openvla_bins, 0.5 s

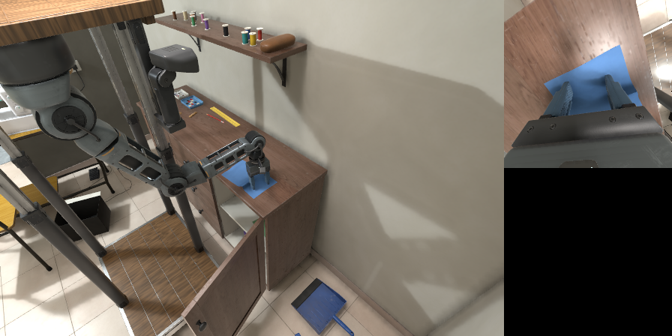R 37 71 1164, 11 81 57, -91 32 -28, 62. Camera 1650, -5 -74 -67

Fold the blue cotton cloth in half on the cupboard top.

134 134 124 127 121 124 169
